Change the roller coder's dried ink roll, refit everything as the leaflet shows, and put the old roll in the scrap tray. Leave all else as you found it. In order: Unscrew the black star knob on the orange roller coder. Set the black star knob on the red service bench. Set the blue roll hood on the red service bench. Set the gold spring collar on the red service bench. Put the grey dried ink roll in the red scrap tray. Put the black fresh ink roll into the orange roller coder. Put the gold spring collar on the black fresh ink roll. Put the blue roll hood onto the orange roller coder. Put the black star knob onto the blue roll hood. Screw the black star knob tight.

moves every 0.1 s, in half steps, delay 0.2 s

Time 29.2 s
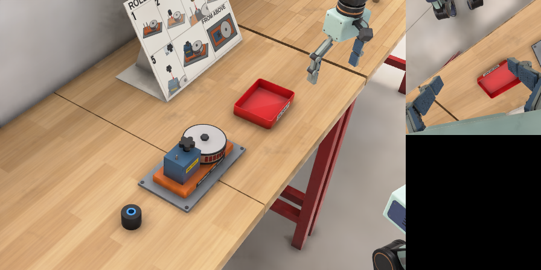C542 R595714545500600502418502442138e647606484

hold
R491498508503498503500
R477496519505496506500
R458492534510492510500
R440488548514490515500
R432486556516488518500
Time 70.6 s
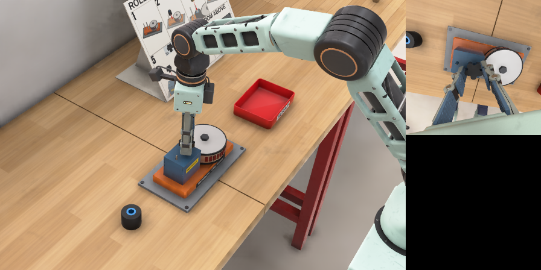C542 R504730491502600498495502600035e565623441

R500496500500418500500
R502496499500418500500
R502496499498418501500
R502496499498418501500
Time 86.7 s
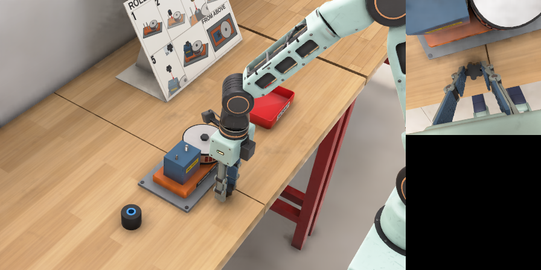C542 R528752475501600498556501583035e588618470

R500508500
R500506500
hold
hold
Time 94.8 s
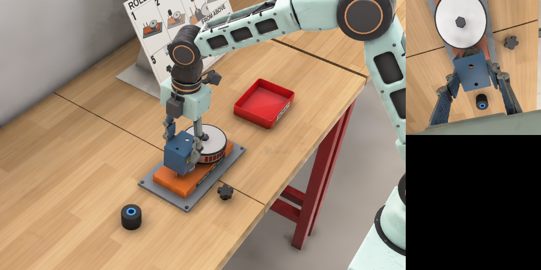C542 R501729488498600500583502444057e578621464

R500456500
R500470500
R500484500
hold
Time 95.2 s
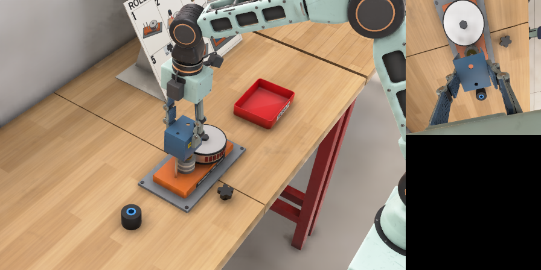C542 R501718488498600500583502444057e580619463

hold
hold
R502500483
R506500465
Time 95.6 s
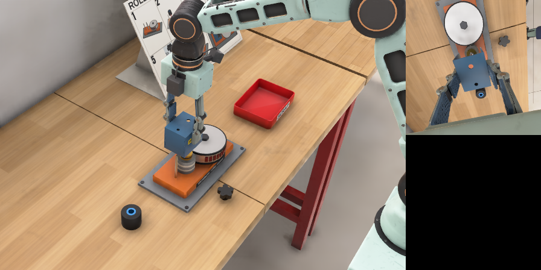C542 R501717488498600500583501444057e580618462

R512498446
R516500435
R516504428
R512512430
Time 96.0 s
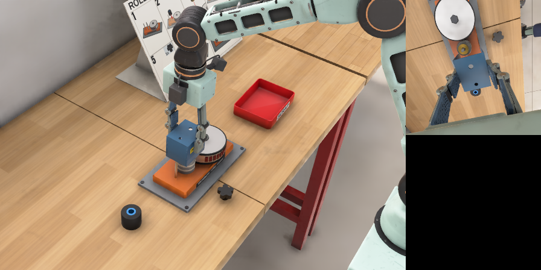C542 R503717478498600500583502444057e583615457

R511526432
R509534436
R509540436
R509540438
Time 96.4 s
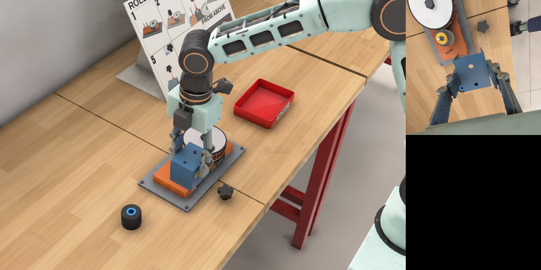C542 R506724461498600500583502444057e584613452

R510542440
R508544444
R506552458
R503558475
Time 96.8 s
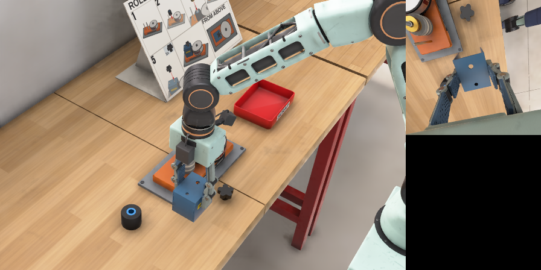C542 R507732449498600500583502444057e582614449

R502552489
R500540497
R500524500
R500514500500500500500
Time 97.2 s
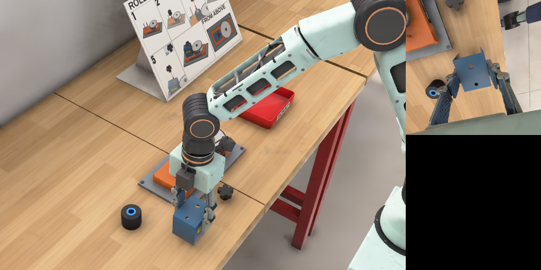C542 R508744446498600500583501444057e576617450

R501510502
R501508502
R500506500
R500504500
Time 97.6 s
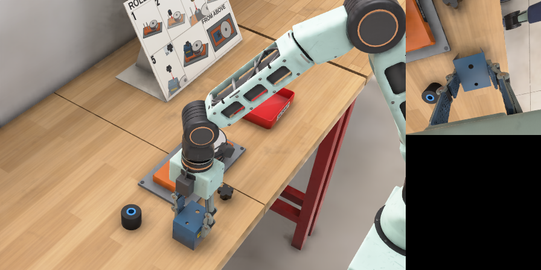C542 R508746446498600500583501444057e574618450

R500502500
hold
hold
R498502501
R498504501500500500514
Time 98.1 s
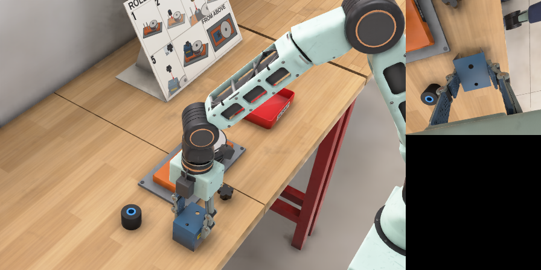C542 R508747446498600500583501444057e574618451

R500502500500500500505
hold
hold
R500500500500500500514
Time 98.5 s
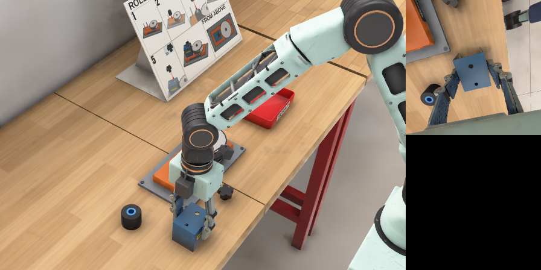C542 R508748446498600500583501444062e574619451

hold
hold
hold
hold
